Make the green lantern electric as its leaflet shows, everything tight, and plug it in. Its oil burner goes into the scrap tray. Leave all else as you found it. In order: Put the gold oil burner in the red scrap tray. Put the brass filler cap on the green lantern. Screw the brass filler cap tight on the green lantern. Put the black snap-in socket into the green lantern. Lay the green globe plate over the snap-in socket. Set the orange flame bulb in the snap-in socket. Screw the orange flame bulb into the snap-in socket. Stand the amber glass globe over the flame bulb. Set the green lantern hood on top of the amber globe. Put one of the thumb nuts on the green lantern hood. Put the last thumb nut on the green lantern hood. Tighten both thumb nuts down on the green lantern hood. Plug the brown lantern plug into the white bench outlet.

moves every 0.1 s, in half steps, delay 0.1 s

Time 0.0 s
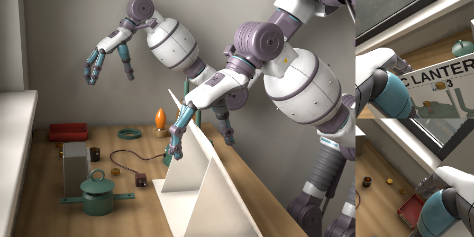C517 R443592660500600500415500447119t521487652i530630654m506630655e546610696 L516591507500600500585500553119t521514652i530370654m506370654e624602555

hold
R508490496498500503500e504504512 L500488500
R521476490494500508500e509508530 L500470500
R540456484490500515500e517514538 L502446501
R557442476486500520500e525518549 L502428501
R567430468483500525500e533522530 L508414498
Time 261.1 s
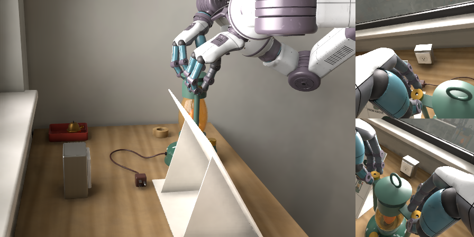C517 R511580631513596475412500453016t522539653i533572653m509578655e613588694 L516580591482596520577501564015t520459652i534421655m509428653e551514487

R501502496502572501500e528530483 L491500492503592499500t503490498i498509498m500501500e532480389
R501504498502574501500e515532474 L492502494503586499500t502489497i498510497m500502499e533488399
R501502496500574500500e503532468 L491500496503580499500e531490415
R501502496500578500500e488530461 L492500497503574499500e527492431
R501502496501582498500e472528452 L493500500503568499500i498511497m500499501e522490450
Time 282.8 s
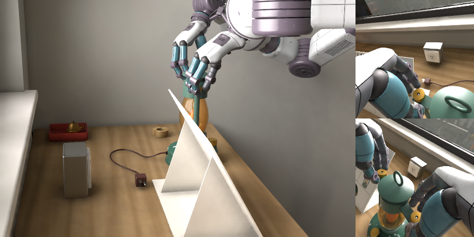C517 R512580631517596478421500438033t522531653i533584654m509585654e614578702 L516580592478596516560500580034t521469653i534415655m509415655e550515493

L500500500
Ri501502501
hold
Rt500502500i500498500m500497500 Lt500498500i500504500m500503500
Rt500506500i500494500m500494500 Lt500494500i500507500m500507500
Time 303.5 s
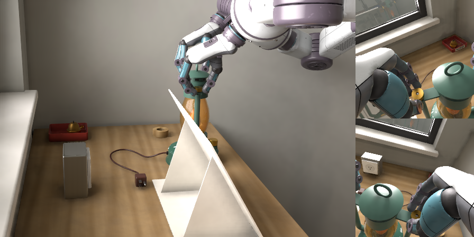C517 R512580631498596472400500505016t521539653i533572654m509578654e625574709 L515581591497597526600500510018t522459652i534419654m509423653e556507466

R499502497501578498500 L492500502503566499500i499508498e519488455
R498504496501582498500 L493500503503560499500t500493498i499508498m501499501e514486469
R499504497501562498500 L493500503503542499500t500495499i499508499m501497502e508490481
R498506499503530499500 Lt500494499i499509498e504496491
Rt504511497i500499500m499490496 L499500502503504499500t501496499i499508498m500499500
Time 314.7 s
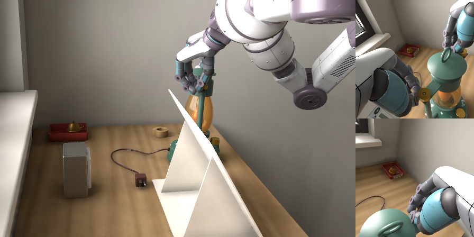C517 R512580631481596479425499567000t523556649i533569653m509570653e614601680 L514581591512596525589500455000t521444649i532431653m509432651e561503456

Ri500503501m500502501 Lt501505502i500500501m500500501
Rt498489503 Li500501500
Lt502503501m500501500
Rt497488503 Lt502504502
R499506497t496486504 L500502500t502505502i500499501m500499501
R499506497t495485504 L499502502t502505502m500498501
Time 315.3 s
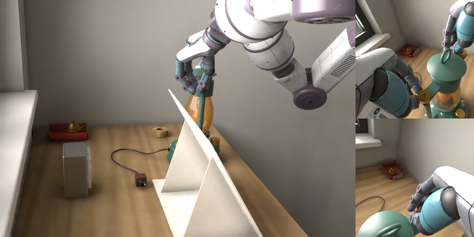C517 R512580632480596479425499567000t524553650i534573655m509573654e614601680 L514580592512596525589500455000t520449650i533429653m509430653e561503456

R498506496t495483504 L496502499t502505502m500498501
R496506495t495482504 L494502498t502505502
R493506493t495482504 L492502497t502507502i501499500m500498500
R493508493t494482503 L491500499t502507502m500498500
R493508493t494483503 L489500498t502507502i500499500
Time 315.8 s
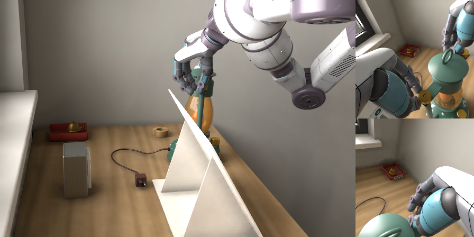C517 R511580631480596479426499567006t523547652i534573655m509573654e612600679 L513581591512596525589500455005t520453652i533428654m509428654e561504456

R492506494 L489500498t502505501
R493504493t496484502 L491496499t502504501
R493498493 L492490497t503502500
R496486492 L493478495t501499500
R499472494t503494501 L495468494t501497499e503474499
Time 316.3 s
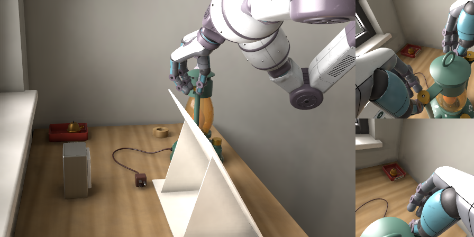C517 R508579631481596479425500567017t516536654i534573655m509573654e610600678 L511580591512596525589500455015t521461654i533427655m509427654e561503457

R504458498t504498501 L493456493t501495499
R507452505501500498500t505502501 L495452489
R508460506t506503500 L495458489
R505466503t506505500 L496470492t499499500
R504484501t503505499 L498488496
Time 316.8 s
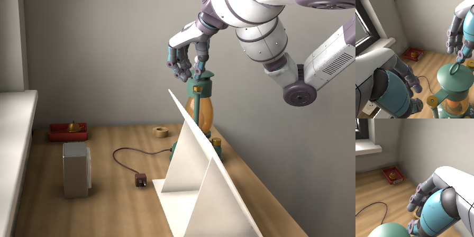C517 R509570632481596479425499567016t519536655i534573655m509573654e604597678 L509570589512596525589500455011t522458653i533427655m509427654e562497455

Rt500506499 L498496499
R499500502
hold
hold
hold
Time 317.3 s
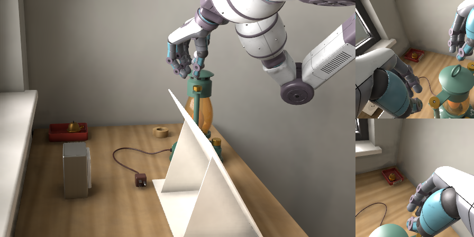C517 R509568632481596479425500566011t521542654i534573655m509573654e603596678 L509568588512596525589500455010t521457653i533427655m509427654e562496454

hold
R501498498 L501500496
hold
hold
hold
hold
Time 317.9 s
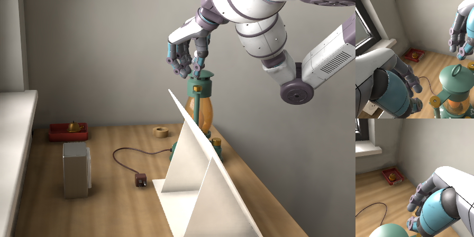C517 R509568632481596479425500566010t521542654i534573655m509573654e603596678 L509568588512596525589500455010t521457653i533427655m509427654e563496454

R502494501500492500500e504486519 L504488491
R503486499502484501500e507474536 L506472480
R506476502504476501500e509456554 L511452466
R507470500504470501500e512444568 L516446458
R508466503504464501500e516426583 L519444443497498501500e537462450
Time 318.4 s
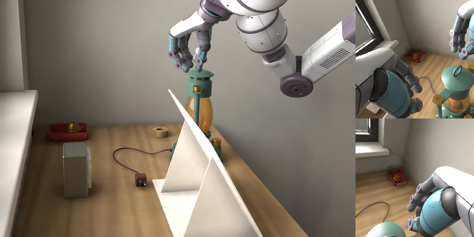C517 R510565632484597480418498557010t521542654i534573655m509573654e603591684 L510562583512596525589501455010t521457653i533427655m509427654e565493450

R508464503504460501500e521416587 L523450431e545466441
R508462503503460499500e517430567 L529464415497494501500e556474429
R507462500503460499500 L533478402497490501500e563484422
R507464497504458501500 L534490393496488499500e568492418
R506462499504458501500 L534490390496488499500e574494420
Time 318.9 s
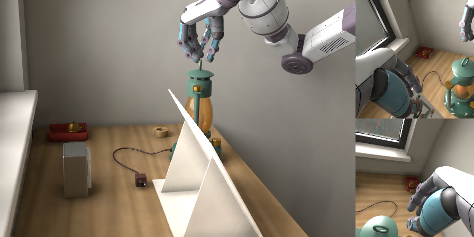C517 R512556632491598480403497526010t521542654i534573655m509573654e607574701 L517552563509597524592501460010t521457653i533427655m509427654e577486434

R507462500504460501500 L535492391496488499500e577498422
R508460503504460501500 L536490394496488499500e582498425
R508464503506460499500 L538496395496488499500e584504429
R506460502506460499500 L536490394496488499500e589504433
R507464500506460499500 L535494391494488498500e593508435
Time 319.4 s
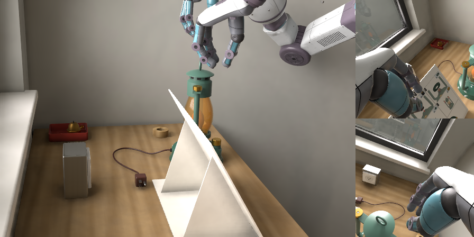C517 R515546632498599483401496490010t521542654i534573655m509573654e606567706 L526549536506597522596501471010t521457653i533427655m509427654e598486414

R507466500506460499500 L535492391496490499500e597512440
R507462500504460501500 L537490392494490501500e602514443
R507466500504460498500e473482496 L538494395496488499500e601520448
R507462500506460499500e469480496 L534490404496488499500
R507466500506462499500 L529494415496490499500
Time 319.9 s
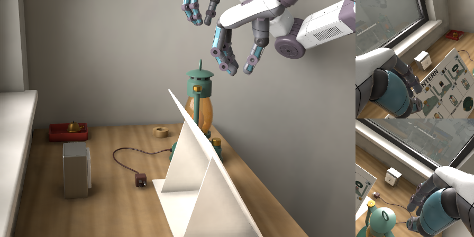C517 R517537632503599488410497456010t521542654i534573655m509573654e602561706 L535547508503598519598501481010t521457653i533427655m509427654e623490398

R504466501504464501500 L519492436496494499500
R504470501503468499500e481466506 L513496456496496499500
R504478501504476498500e493462514 L506500477
R503486502503484499500e499464516
R502490501500492500500e502480508
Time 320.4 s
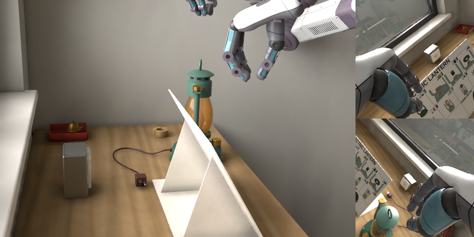C517 R519530633506600494426500433010t521542654i534573655m509573654e596554707 L539547496502599517599501485010t521457653i533427655m509427654e637494392

hold
hold
hold
hold
Rt500499500i500503501 L500498500
Rt499487502i499517503m499492493
